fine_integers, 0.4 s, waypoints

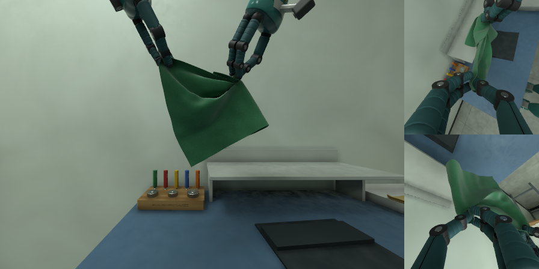R 512 -87 1257, 42 37 -83, -65 76 1, 0, tips 0 -6 146, 12 5 147, -12 5 148. L 484 76 1266, 41 -41 -81, -90 -35 -28, 0, tips 0 6 146, 12 -5 148, -12 -5 148. Base. Head 0 0. Camera 198 0 1107, 100 0 0, 0 -100 0
51185,-8661,125738,-8903,24206,2851,0,0,-640,14649,1151,546,14729,-1152,529,14775,48391,7574,126607,23318,-17374,9255,0,0,604,14594,1151,-521,14786,-1152,-487,14762,0,0,0,1,-15

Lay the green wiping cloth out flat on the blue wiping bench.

51193,-8700,125704,-8906,24206,2844,3115,0,-2519,14559,1152,2400,14675,-1152,2407,14698,48388,7585,126616,23320,-17376,9251,0,0,-1144,13682,1151,1012,14055,-1152,906,14064,0,10,0,1,-3
